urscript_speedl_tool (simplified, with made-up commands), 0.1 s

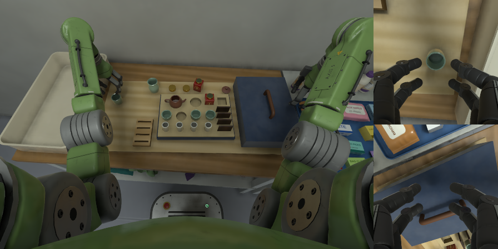R 421 520 388, 0 100 0, -40 0 -92, 44, tips 18 -30 147, 18 30 147, -18 30 147, -18 -30 147. L -328 576 478, 0 100 0, -100 0 0, 44, tips 18 30 146, 18 -30 146, -18 -30 146, -18 30 146. Base. Head 0 62. Camera 683, 0 88 47, 100 0 0

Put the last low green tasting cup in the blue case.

right: speedl(in_tool([0.000, 0.000, 0.000, 0.00, 0.00, 0.00]), a=5)
right: rq_move(166)
right: set_thumb([0.000, 0.000, 0.000])
right: set_index([0.000, 0.000, 0.000])
right: set_middle([0.000, 0.000, 0.000])
right: set_ring([0.000, 0.000, 0.000])
left: speedl(in_tool([-0.011, 0.011, 0.102, 0.00, 0.00, 0.00]), a=5)
left: rq_move(166)
left: set_thumb([0.000, 0.000, 0.000])
left: set_index([0.000, 0.000, 0.000])
left: set_middle([0.000, 0.000, 0.000])
left: set_ring([0.000, 0.000, 0.000])
set_base([0.000, 0.000, 0.00])
set_head([0.00, 0.00])
